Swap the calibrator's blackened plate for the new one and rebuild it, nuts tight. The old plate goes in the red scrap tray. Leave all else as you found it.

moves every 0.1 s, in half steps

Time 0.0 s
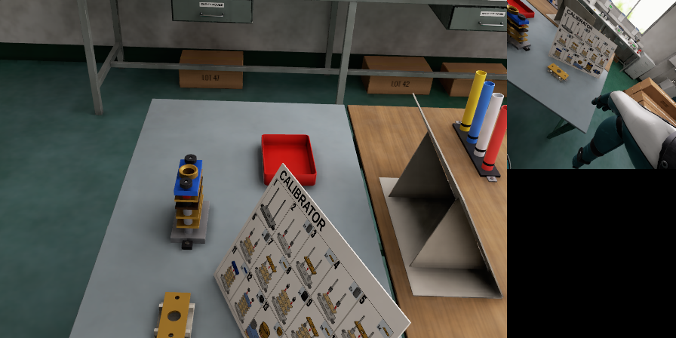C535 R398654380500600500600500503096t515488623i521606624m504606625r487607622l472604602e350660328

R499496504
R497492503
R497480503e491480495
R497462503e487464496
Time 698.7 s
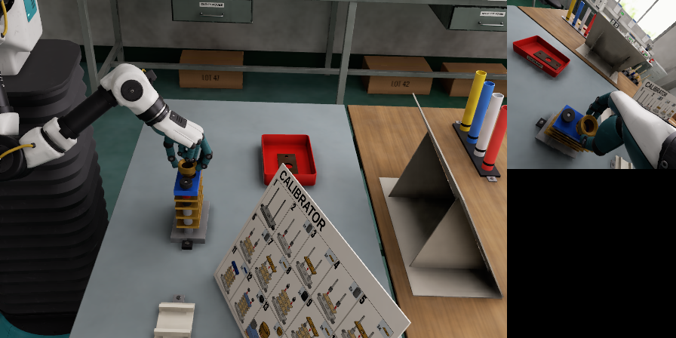C535 R469676504500600500600500499036t515520624i524571625m506572625r490543556l478542551e375666491

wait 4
R499498503
R497500504
R497502504
R498502505
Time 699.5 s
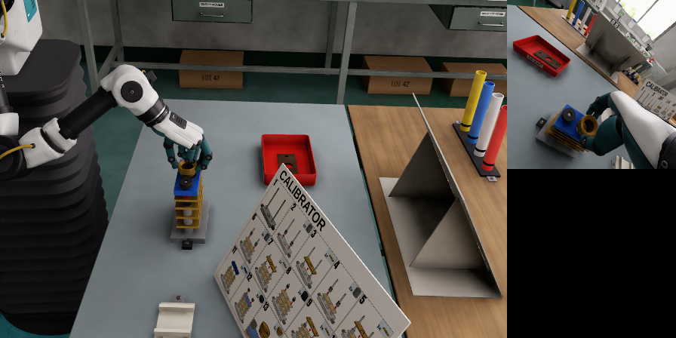C535 R469677504500600500600500499036t515520624i524571625m506572625r490543556l478542551e375667491

R500502504
R500502504
R501504502
R499504503
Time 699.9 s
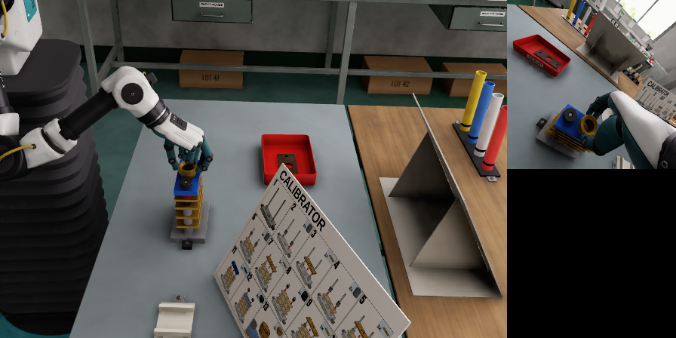C535 R469678504500600500600500499036t515520624i524571625m506572625r490543556l478542551e375667492

hold
R499498503
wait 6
Rt500513497m501493498
hold
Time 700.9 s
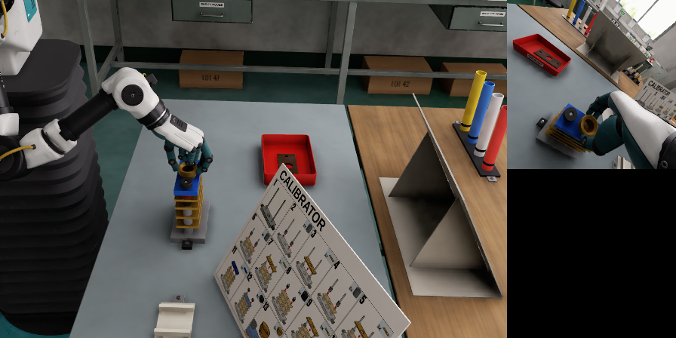C535 R469679504500600500600500499036t515520624i524571625m506572625r490543556l478542551e374667493

hold
R499498503
R499502503
R498504501
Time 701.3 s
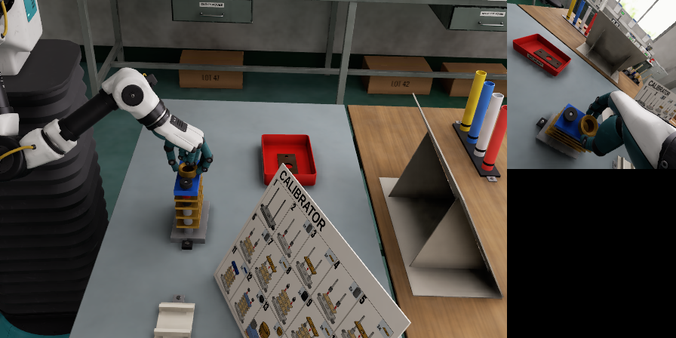C535 R469679504500600500600500499036t515520624i524571625m507572625r490543556l478542551e374668493

R496502502
R496502502
hold
hold
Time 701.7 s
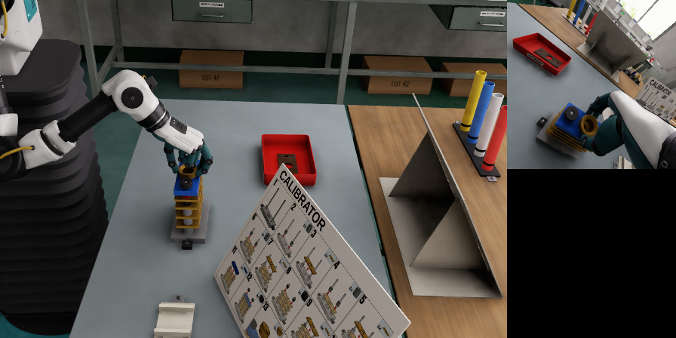C535 R469680504500600500600500499036t515520624i524571625m507572625r490543556l478542551e373668493

R499498503
hold
hold
Rt501510498i499495499m500494498
Rt500504500i500498500m500497500
